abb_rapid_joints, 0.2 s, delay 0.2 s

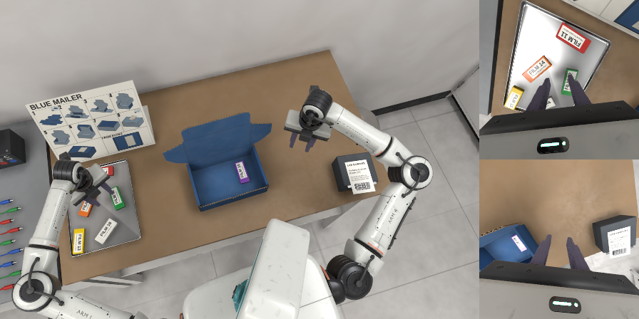R joints 111 54 -91 95 -76 105 -101, 461 -295 162, 0 0 -100, -58 -82 0, 40. L joints 107 52 -109 78 -79 86 51, 531 371 48, 0 0 -100, 46 -89 1, 46. Torso joints 305. Base. Camera 97 40 1181, 35 -12 -93, -31 -95 1
T_ROB_R: MoveAbsJ [110.6,53.7,-90.6,95.2,-76.2,104.7,-101.3], vmax, fine, tool0;
T_ROB_R: g_MoveTo 40.1;
T_ROB_L: MoveAbsJ [106.7,52.2,-109.2,78.0,-78.7,86.1,51.1], vmax, fine, tool0;
T_ROB_L: g_MoveTo 46.3;
Set_torso [304.9];
Set_base [0.0,0.0,0.0];

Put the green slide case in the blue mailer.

T_ROB_R: MoveAbsJ [110.6,53.7,-90.6,95.3,-76.3,104.7,-101.3], vmax, fine, tool0;
T_ROB_L: MoveAbsJ [106.9,50.2,-107.3,81.9,-78.6,87.6,39.7], vmax, fine, tool0;
T_ROB_L: g_MoveTo 47.7;
Set_base [-0.1,0.0,0.0];
